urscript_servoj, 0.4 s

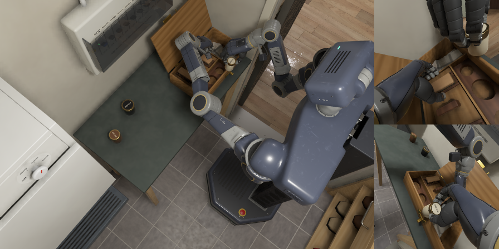R joints 33 25 -21 121 39 -108 -23, 425 -193 1003, 4 3 -100, 81 59 5, 33, tips 15 21 124, 20 68 126, 5 70 126, -12 63 121, -28 65 109. L joints -22 76 -54 16 88 -69 -65, 564 -184 934, -5 -3 -100, 4 100 -3, 54, tips 15 -12 125, 21 -82 126, 4 -82 125, -12 -82 122, -27 -86 110. Torso joints 611. Base. Camera 156 540 2120, 20 -31 -93, -79 -61 3
servoj([0.5829, 0.4409, -0.3720, 2.1064, 0.6872, -1.8920, -0.3959]) # right
rq_move(169) # right
set_thumb([0.015, 0.021, 0.124]) # right
set_index([0.020, 0.068, 0.126]) # right
set_middle([0.005, 0.070, 0.126]) # right
set_ring([-0.012, 0.063, 0.121]) # right
set_little([-0.028, 0.065, 0.109]) # right
servoj([-0.3777, 1.3250, -0.9396, 0.2815, 1.5332, -1.1997, -1.1318]) # left
rq_move(111) # left
set_thumb([0.015, -0.012, 0.125]) # left
set_index([0.021, -0.082, 0.126]) # left
set_middle([0.004, -0.082, 0.125]) # left
set_ring([-0.012, -0.082, 0.122]) # left
set_little([-0.027, -0.086, 0.110]) # left
set_torso([0.611])
set_base([0.000, 0.000, 0.0000])

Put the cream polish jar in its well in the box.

servoj([0.5840, 0.4358, -0.3734, 2.1059, 0.6843, -1.8879, -0.4001]) # right
rq_move(208) # right
set_thumb([0.016, 0.039, 0.120]) # right
set_index([0.020, 0.058, 0.123]) # right
set_middle([0.004, 0.064, 0.123]) # right
servoj([-0.2247, 1.3080, -1.0214, 0.5807, 1.5230, -1.1996, -0.9271]) # left
rq_move(90) # left
set_thumb([0.015, -0.008, 0.125]) # left
set_index([0.021, -0.085, 0.126]) # left
set_middle([0.004, -0.085, 0.125]) # left
set_ring([-0.012, -0.086, 0.122]) # left
set_little([-0.027, -0.088, 0.110]) # left
set_torso([0.612])
